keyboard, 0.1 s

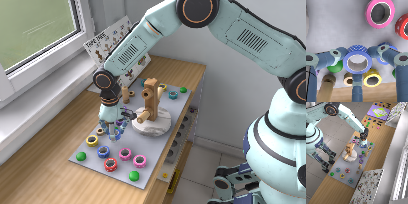R -152 649 603, 0 100 -8, -83 -5 -56, 38, tips 0 -26 145, 24 14 145, -23 14 145. Base. Camera 708, 0 63 78, 100 1 0

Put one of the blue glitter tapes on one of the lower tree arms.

> d4 r18 w12 k4 e1 x14
